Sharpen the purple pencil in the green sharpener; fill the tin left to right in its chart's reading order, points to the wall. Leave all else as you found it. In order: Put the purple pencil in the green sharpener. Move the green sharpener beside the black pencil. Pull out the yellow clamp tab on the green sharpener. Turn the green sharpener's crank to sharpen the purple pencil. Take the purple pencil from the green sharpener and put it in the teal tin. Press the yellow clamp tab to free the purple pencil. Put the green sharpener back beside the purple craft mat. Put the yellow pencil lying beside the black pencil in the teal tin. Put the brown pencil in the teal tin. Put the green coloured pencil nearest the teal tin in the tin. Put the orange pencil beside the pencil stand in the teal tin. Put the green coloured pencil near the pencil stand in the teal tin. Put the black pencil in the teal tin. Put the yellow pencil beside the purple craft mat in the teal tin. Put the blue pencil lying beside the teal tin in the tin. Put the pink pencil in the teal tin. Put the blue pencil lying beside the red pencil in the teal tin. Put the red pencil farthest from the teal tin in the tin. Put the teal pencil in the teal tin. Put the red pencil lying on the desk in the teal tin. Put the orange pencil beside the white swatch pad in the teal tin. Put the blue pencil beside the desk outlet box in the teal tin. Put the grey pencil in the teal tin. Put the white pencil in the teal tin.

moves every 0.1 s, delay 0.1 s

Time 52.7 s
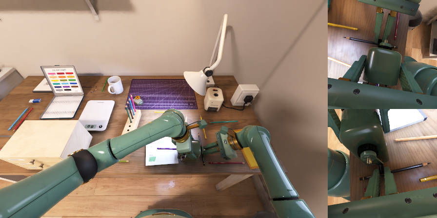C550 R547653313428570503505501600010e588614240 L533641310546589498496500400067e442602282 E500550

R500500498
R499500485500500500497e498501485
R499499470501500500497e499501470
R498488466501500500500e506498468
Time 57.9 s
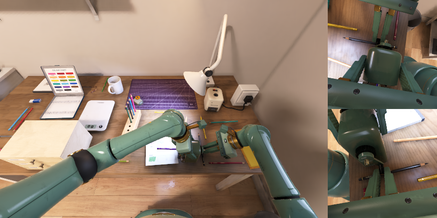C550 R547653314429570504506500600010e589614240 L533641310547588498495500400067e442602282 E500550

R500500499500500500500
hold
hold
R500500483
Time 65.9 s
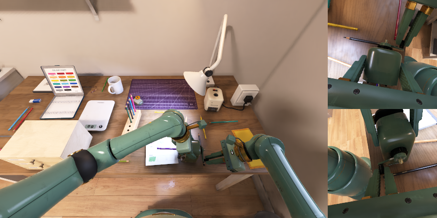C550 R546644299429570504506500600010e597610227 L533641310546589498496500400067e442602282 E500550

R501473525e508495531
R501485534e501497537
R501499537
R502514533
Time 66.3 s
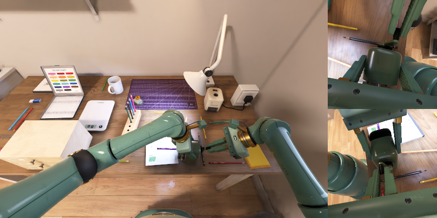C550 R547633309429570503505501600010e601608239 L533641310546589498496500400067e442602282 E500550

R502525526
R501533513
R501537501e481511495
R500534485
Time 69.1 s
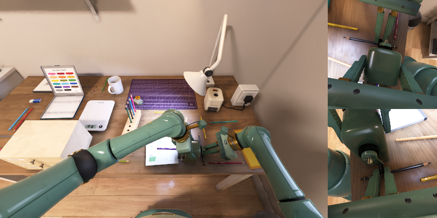C550 R547653313429570503505500600010e592612240 L533641310546589498496500400067e442602282 E500550

hold
hold
hold
R501498500 L499497499
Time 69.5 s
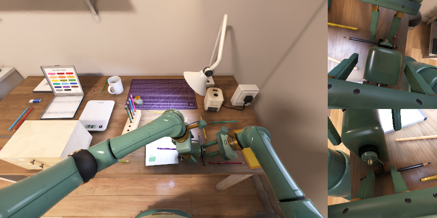C550 R547653313429570503505500600034e592612240 L533641310546589498496500400101e442602282 E500550

R505495500 L495490500
R509491500 L490481500
R512488500 L486475500
R511483500500500500517 L484471501500500500463e487494507
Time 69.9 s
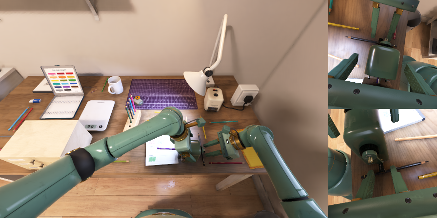C550 R549651313429570504505501600034e595611240 L530637310546589498496500400101e440601283 E500550

R506474500499500498500 L485467501e487491509
R500466500498499495535 L481468500500500500460
R496462500496498490500e520484520 L464478501500500499461
R491463499494497486517e520481531 L451493502500500498500
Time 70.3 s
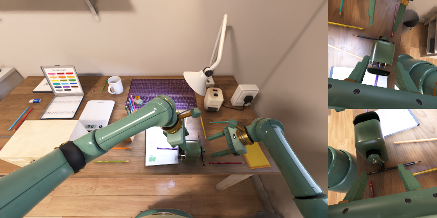C550 R552640313432573502505502600069e602607242 L523623311547588499496501400056e433597287 E500550

R483468499493497482500e515478542 L451512502499500498500
R478475499492497480518e506477550 L463527501499500498500
R473483498492497479500e494478555 L480533501
R469490497492497479500e483479556 L493529501
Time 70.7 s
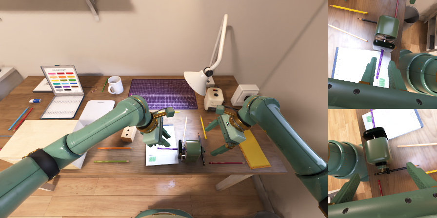C550 R545626312453588492503511599104e608598259 L504627311550587498496500400026e416599279 E500550

R466496498492497480500e473480555 L498515501
R465499498493497480500e466480552 L499504500
R464501497494497482500e461481545
R465503497495498486500e460485534
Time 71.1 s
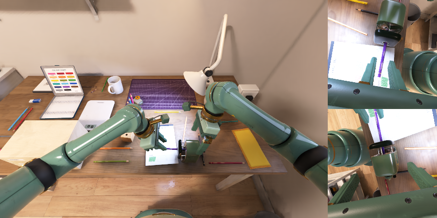C550 R531624311483596480504521598104e597589283 L502635312550587498496500400026e415601275 E500550

R470508498497499492500e465496519
R477511499499500496500
R488508499500500499500
hold
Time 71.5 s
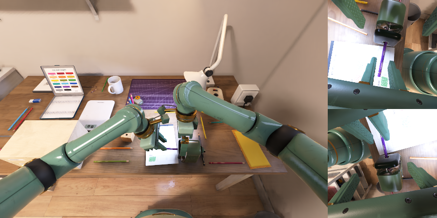C550 R518627311498597474505526596104e582586293 L502635312550587498496500400026e415601275 E500550

hold
R500511499 L500507499
R500522499 L500514498
R500523498500499500500 L500515497
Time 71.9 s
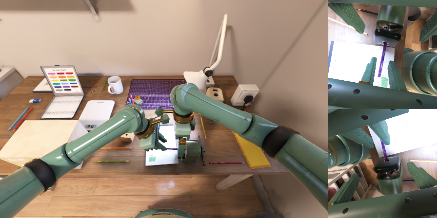C550 R517630311498597474505526597104e580588292 L502636312550587498496500400026e415602275 E500550

R501519498500499500486 L500513498
R500512499e496511491 L500509499500499500500
R500506499e497507494 L500504499
R500502499
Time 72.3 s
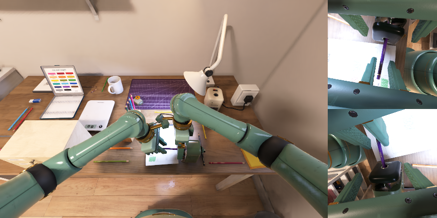C550 R517638310498597474504526596090e578594287 L502642311550587498497500400026e416604272 E500550

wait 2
L500500500500500500474
hold
L500499500
hold
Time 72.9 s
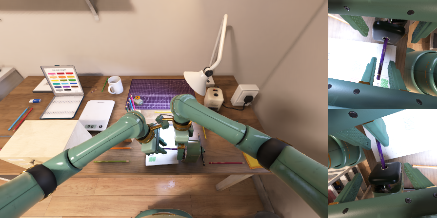C550 R517639310498597474504526596090e578594287 L502642311550587499497500400026e416604272 E500550

hold
hold
hold
hold
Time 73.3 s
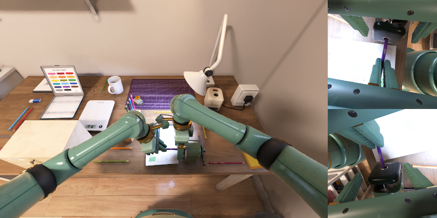C550 R517639310498597474504526596090e578594287 L502642311550587499497500400007e416604272 E500550

hold
hold
R500500500500500500496
hold
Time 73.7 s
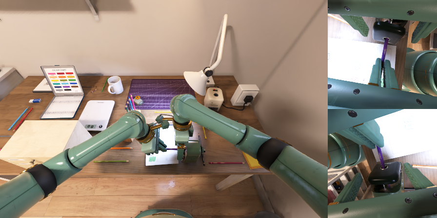C550 R517639310498597474504526596089e578594287 L502642311550587499497500400007e416604272 E500550

R500499499500500500496
R500499499
R500500500500500500496
hold
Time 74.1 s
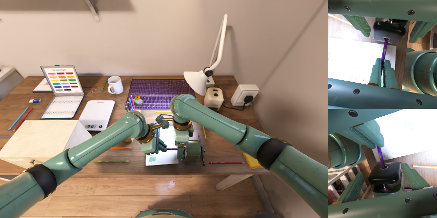C550 R517639310498597474504526596078e578594287 L502642311550587499497500400007e416604272 E500550

R500500500500500500496
hold
R500499499501500500496
hold
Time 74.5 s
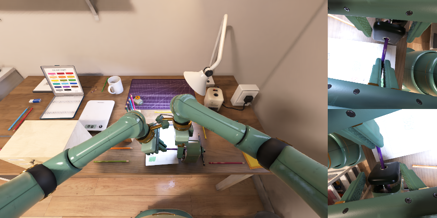C550 R517639310498597474504526596072e578594287 L502642311550587499497500400007e416604272 E500550

R499499500500500500496
hold
hold
hold
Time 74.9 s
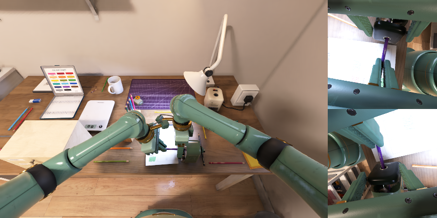C550 R517639310499597474504526597070e578594287 L502642311549587499497500400007e416604272 E500550

R499499499500500501496
hold
L500500499
L498500499
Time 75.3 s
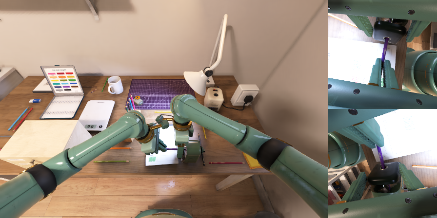C550 R517639310498597474504526597070e578594287 L502642311549587499497500400007e416604272 E500550

R500499500 L494500499
R501499500 L491499500
R503499499 L488499500
R505499499 L484499501
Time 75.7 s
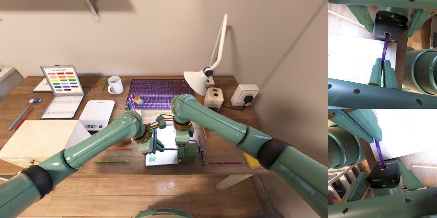C550 R518639310498597474504526597070e579594287 L499642311550587499497500400007e414603271 E500550

R506499499 L482500501
R507500499 L480501500
R507500499 L479500500
R506500499 L479499500
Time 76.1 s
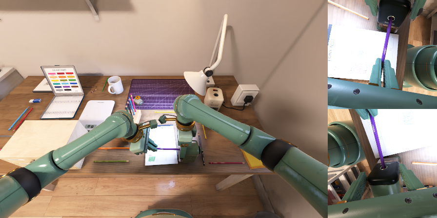C550 R520639310497597475504525597070e581594286 L491642311550587499497500400007e407602269 E500550

R504500499 L481500500
L482500500e490497492
R502500500 L486500500e492498493
R502500500500500499540 L492500500
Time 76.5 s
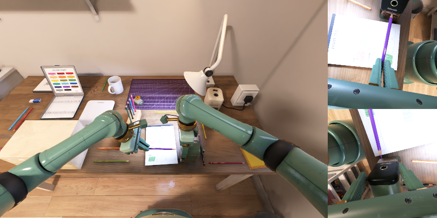C550 R521639310497597475504525597070e583594286 L483642311550587499497500400007e401600266 E500550

L496500501
hold
R500500499
hold
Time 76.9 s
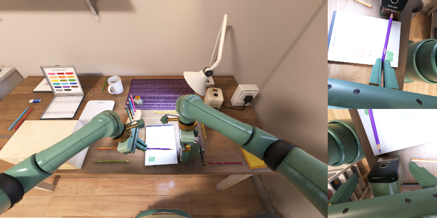C550 R522639310498597475504525597110e583594286 L481642312550587499497500400007e400599265 E500550

hold
hold
R501500500500501502500 L499496500
R507502499505502509500 L496481503
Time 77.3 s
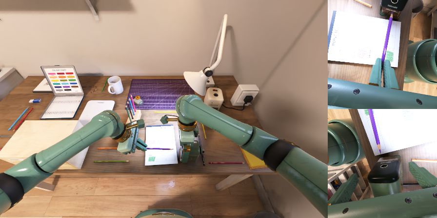C550 R522639310498597475504525597110e583594286 L481642312550587499497500400007e400599265 E500550

R515504499511502516496 L492463507
R521505499515503520500e532526444 L489449509
R521504499516504520494e529522440 L486443511
R516502500512503515500e521513454 L486448511
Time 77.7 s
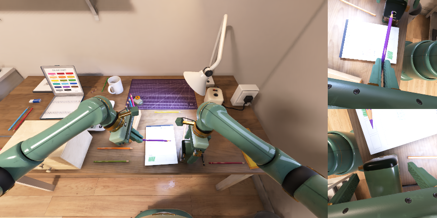C550 R528641310473596492504510599099e592602270 L477625315549587499497501400007e395592270 E500550

R510501500508501509460 L487457510
R504501500504501504460 L492475506
R501500500501501501460
R500501500500500500490
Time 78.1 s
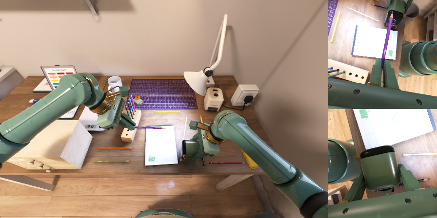C550 R532641310462592502505500600066e599605256 L472610319550587499497500400007e391582277 E500550

R500501500500500500490
R500501500500500500490
hold
hold
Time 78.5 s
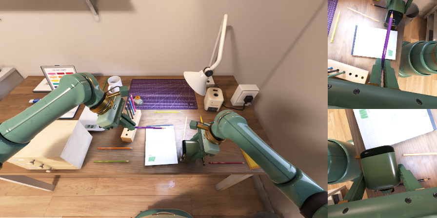C550 R532641310461592502505500600066e599605256 L473610319550587499497500400007e391582277 E500550

hold
hold
R500496500
R500490500
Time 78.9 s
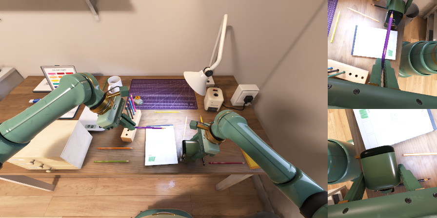C550 R532641310462592502505500600066e599605256 L473610319550587499497500400007e391582277 E500550

R499483500 L500499500
R499481500
R504484500
R510489499
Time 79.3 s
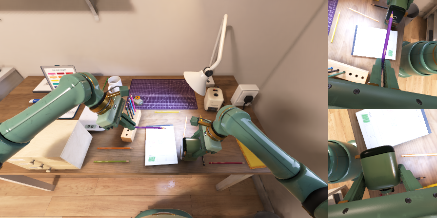C550 R532635310462592502505500600066e601603259 L473610319550587499497500400007e391582277 E500550

R513494499
R512498499
R507499499
hold
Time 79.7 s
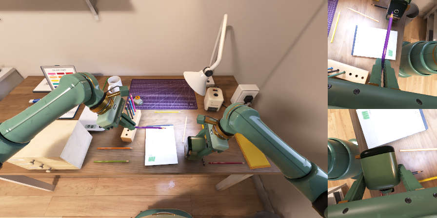C550 R537633310462592502505500600066e605600259 L472610319550587499497500400007e391582277 E500550

hold
R500499500
hold
hold
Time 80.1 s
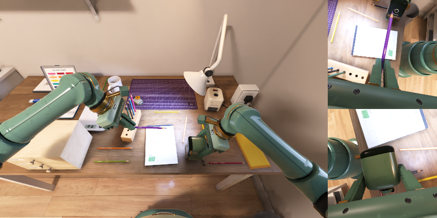C550 R537633310462592502505500600066e605600258 L473610319550587499497500400007e391582277 E500550

hold
B503505503
B508512507
B513519512
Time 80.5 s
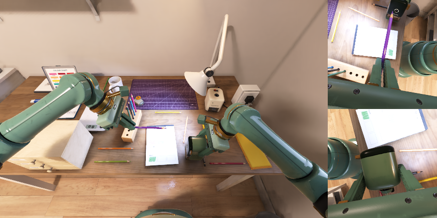C550 R537633310461592502505500600066e605600258 L472609319549587499497500400007e390582277 E500550

B518526516
B521532519
B523536522
B525538523
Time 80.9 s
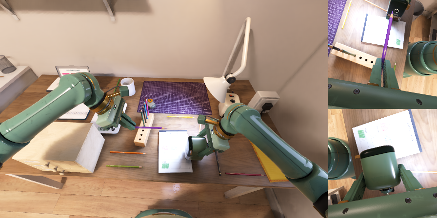C550 R537633310461592502505500600066e607600256 L472610319550587499497500400007e393582276 E500550

B526538523
B525537523
B522534521
B519529517
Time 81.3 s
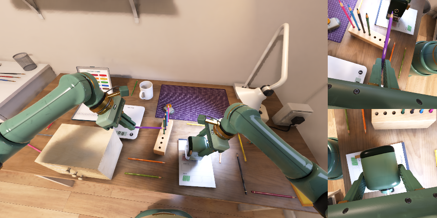C550 R537633310462592502505500600066e608600256 L473610318550587498497500400007e393582276 E500550

B516523514
B511516510
B505508505
hold
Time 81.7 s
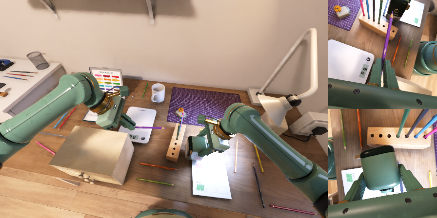C550 R537633309462592502505500600066e606600257 L473610318550587498497500400007e392582276 E500550

hold
hold
hold
hold
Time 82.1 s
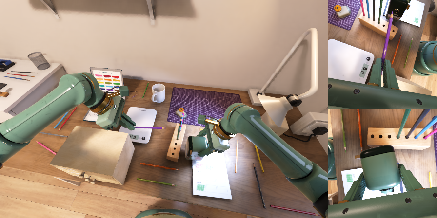C550 R537633310462592502505500600066e605600258 L473610319550587499497500400007e391582277 E500550

hold
hold
hold
R504498507500507500500
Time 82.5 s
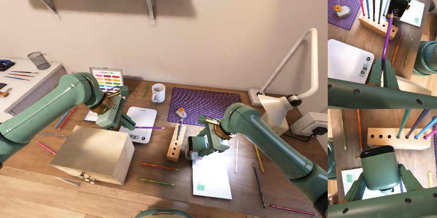C550 R537633310462592502505500600066e605600258 L473610319550587499497500400007e391582277 E500550

R507498514500515500500
R509499518500521500500
R510499521500524500500
R512499525500527500500e495504499
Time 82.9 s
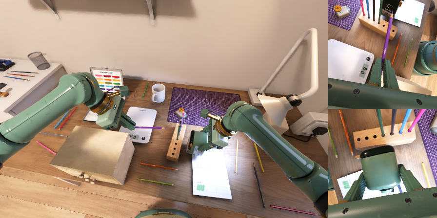C550 R540633316463592511530501596066e606600258 L473610319550587499497500400007e391582277 E500550

R514499528501529500500
R514499530501532500500
R514498532501534500500
R515497534500535500500e485505511
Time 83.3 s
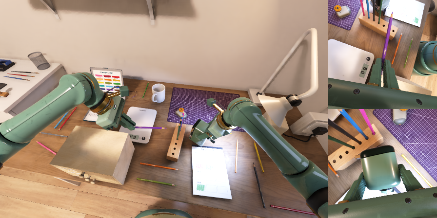C550 R546633329472592526569500572066e603601259 L472610319550587499497500400007e391582277 E500550

R515497534500536500500
R515498535501537500500
R515498537501538500500
R515498537500537500500
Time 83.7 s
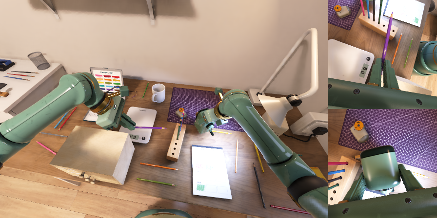C550 R552633345490592537597501525066e596603265 L473610319550587499497500400007e391582277 E500550

R515498536500537499500
R514497535501536499500
R513496534501534499500
R512496532501532500500
